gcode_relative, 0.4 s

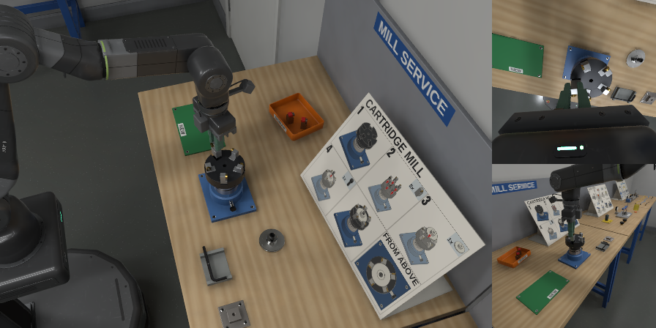R 614 -31 172, 0 0 -100, 28 -96 0, 12. Camera 462 -712 1025, 19 56 -80, 95 -32 0

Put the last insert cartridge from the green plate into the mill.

G91 G1 X-0.3 Y-0.4 Z-5.6 A-0.5 B0.3 C0.0 S0.0
